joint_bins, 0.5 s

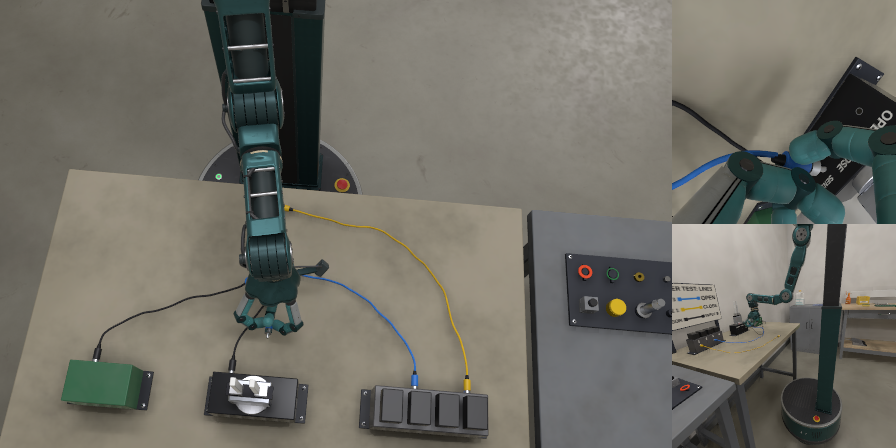R joints -10 12 85 2 -106 16, 502 59 881, 52 -5 -85, 85 -7 52, 21, tips 0 30 104, 12 7 133, -11 7 132. Torso joints 809. Base. Camera 731 146 2020, -36 2 -93, -6 100 4

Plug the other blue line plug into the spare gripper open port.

119 173 31 133 161 125 11 128 128 128 128 128 128 128 128 128 128 128 128 128
